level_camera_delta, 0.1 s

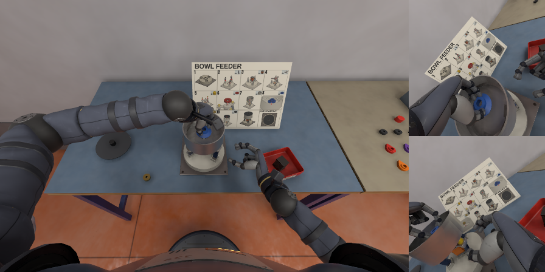R 112 557 312, -82 31 47, 50 1 87, 46, tips 15 17 124, 24 77 126, 6 77 125, -10 40 66, -21 39 59. L -2 491 378, -1 100 0, -49 0 -87, 24, tips 15 -26 124, 24 -65 126, 6 -65 125, -10 -43 56, -22 -42 51. Base. Head 0 55. Camera 680, 0 82 57, 100 0 0

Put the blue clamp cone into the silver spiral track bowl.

R499499500500500500499t500500500m500500500r500500499l500500500 L499502499500500500485t502484496i499509497m500506498r500500500l500500500 B500500500
